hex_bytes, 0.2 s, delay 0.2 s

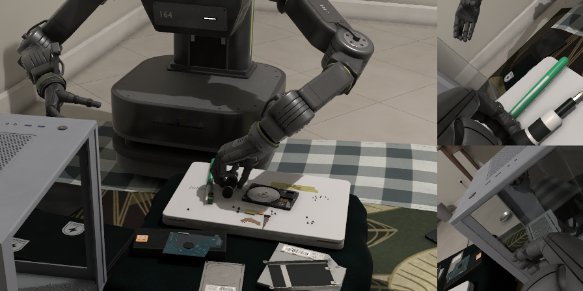R -271 555 1295, 90 26 -35, -42 27 -87, 81, tips 13 -10 103, 18 89 104, 3 89 105, -11 90 102, -24 88 86. L 41 651 1202, -8 100 1, 98 8 -18, 21, tips 13 -22 105, 20 -55 106, 5 -56 106, -8 -34 56, -18 -33 50. Camera 891, 1 43 90, 100 -2 0

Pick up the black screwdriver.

800800800800800800000800800800800800800800800800800800800800800800800800800800800800F5A8227167997F586D7DA7F485F7D98008007E680D8007F3
